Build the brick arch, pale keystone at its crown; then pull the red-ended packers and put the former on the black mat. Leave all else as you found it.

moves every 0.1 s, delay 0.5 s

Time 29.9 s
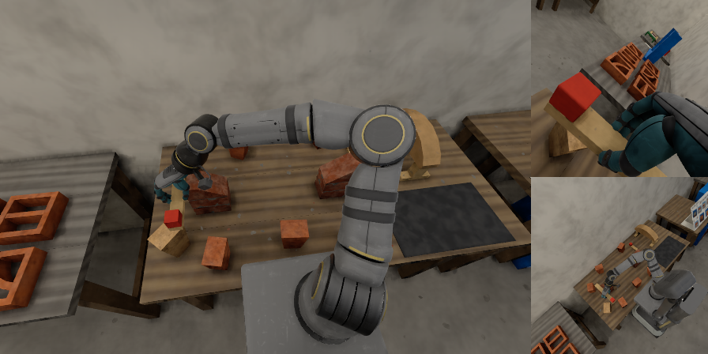C555 R445628323499600493401498486026t512520604i518558605m503559605e546567316 E492555

B493463500
B492453500
B491445500
B490440500
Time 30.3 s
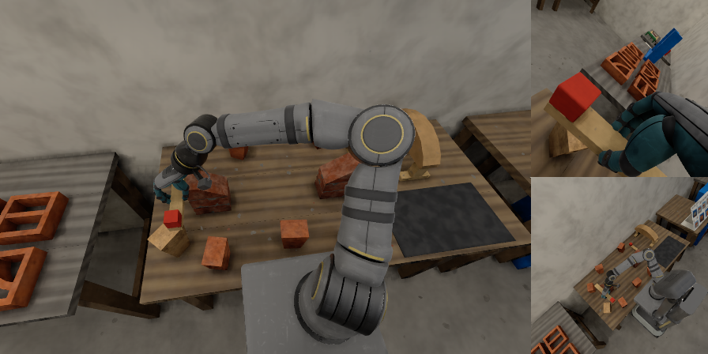C555 R445628323499600493401498486026t512520604i518558605m503559605e548566316 E492555

B489438500
R501499500 B489439500
Rt504532487 B490443500
B491449500
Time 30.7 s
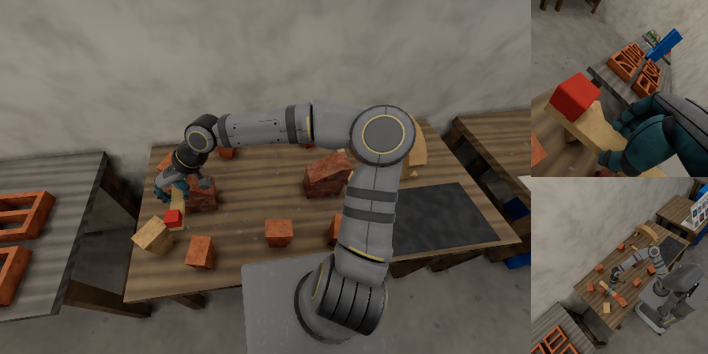C555 R445628323499600493401498486026t512520604i518558605m503559605e550567316 E492555

B492458500
B494470500
B497482500
hold
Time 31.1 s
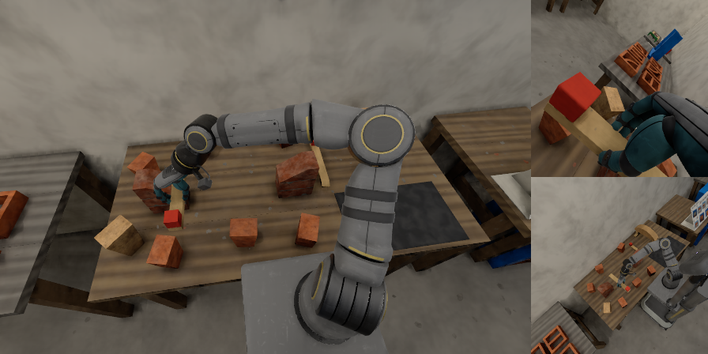C555 R445628323499600493401498486026t512520604i518558605m503559605e549567316 E492555

hold
hold
hold
hold
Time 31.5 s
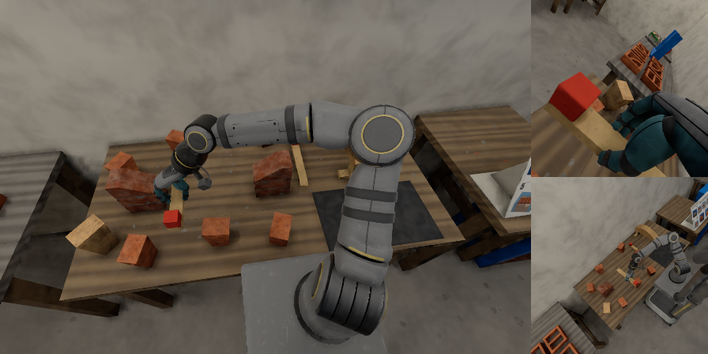C555 R444628323499600493401498486026t512520604i518558605m503559605e546567316 E492555

R495509504
R489521508
R482535512
R477544515
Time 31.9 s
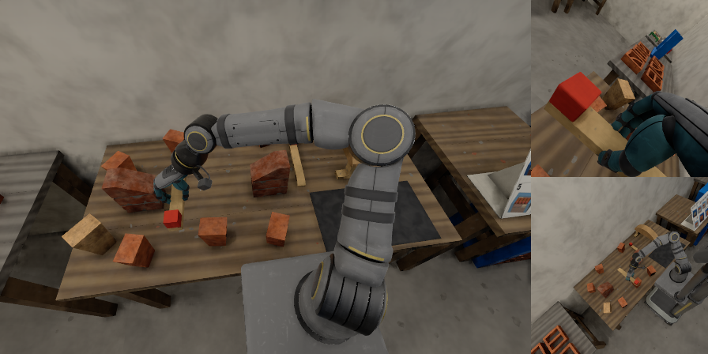C555 R445628323499600493401498486026t512520604i518558605m503559605e546566316 E492555

R474550517
R472553518
R472554519
R471554519
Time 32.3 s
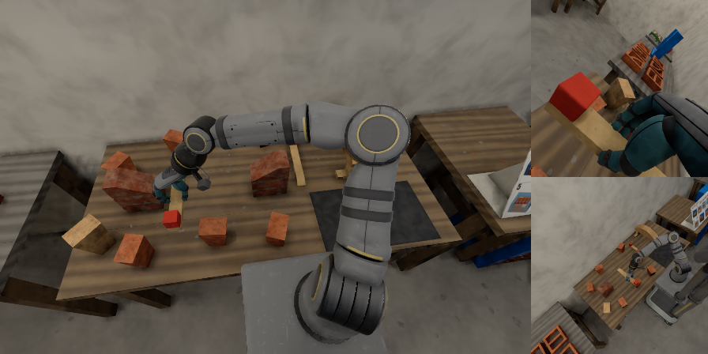C555 R443632325499600493401498486026t512520604i518558605m503559605e542569319 E492555

R472555519
R472555518
R475554517
R478552514
